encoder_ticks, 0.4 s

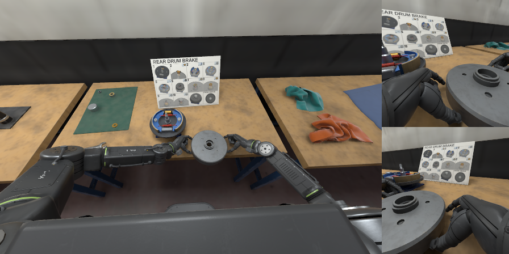R joints -6 45 -18 98 86 -31 -4, 442 -215 20, 1 67 -74, 99 9 9, 46, tips 12 0 104, 13 79 105, 5 37 63, -8 33 56, -18 33 50. L joints 51 36 -102 101 -18 -29 135, 446 -18 20, 0 -67 -74, -99 11 -10, 47, tips 13 1 105, 13 -79 105, 5 -36 62, -8 -34 56, -18 -33 50. Torso joints 782. Base. Head -3 54. Camera 125 -5 642, 58 -3 -81, -5 -100 0
1976,2561,1848,3166,3030,1696,2004,46,12,0,104,13,79,105,5,37,63,-8,33,56,-18,33,50,2629,2456,892,3192,1838,1720,3583,47,13,1,105,13,-79,105,5,-36,62,-8,-34,56,-18,-33,50,782,0,0,2048,2015,2667

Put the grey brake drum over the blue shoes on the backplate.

1979,2556,1837,3178,2996,1704,2037,46,13,-1,104,12,80,106,5,37,63,-9,34,56,-18,33,50,2637,2438,881,3187,1842,1707,3587,47,13,1,105,13,-79,106,6,-37,62,-8,-34,56,-18,-33,50,782,0,0,2048,2015,2667
